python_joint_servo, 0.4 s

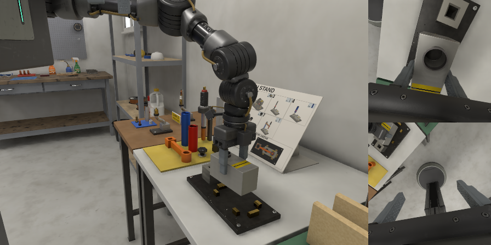R joints 124 10 -85 117 -84 34 -160, 384 -54 496, 0 0 -100, 0 -100 0, 110. L joints 86 6 -127 60 -55 14 -83, 615 156 111, 0 1 -100, 80 60 1, 58. Torso joints 934. Camera 533 -470 432, -8 95 -30, 100 9 0
right.servo_j([2.158, 0.183, -1.481, 2.042, -1.460, 0.600, -2.792])
right.gripper.move(0.110)
left.servo_j([1.503, 0.109, -2.218, 1.047, -0.961, 0.242, -1.454])
left.gripper.move(0.058)
torso.move(0.934)

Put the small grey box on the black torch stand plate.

right.servo_j([2.161, 0.184, -1.478, 2.044, -1.460, 0.604, -2.790])
left.servo_j([1.406, 0.030, -2.204, 0.809, -0.980, 0.286, -1.686])
left.gripper.move(0.048)
torso.move(0.933)
